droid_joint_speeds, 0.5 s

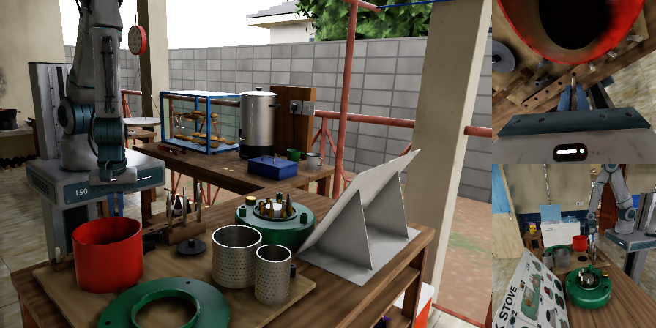R joints -1 25 -13 144 24 19 -3, 331 -41 913, -10 5 -99, -50 -86 0, 9. Torso joints 591. Camera 1156 -418 1279, -67 70 -26, 72 69 2

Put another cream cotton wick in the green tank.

[-0.60, -0.39, -0.26, -0.20, -0.36, 0.56, 0.71, 0.93, 0.000]
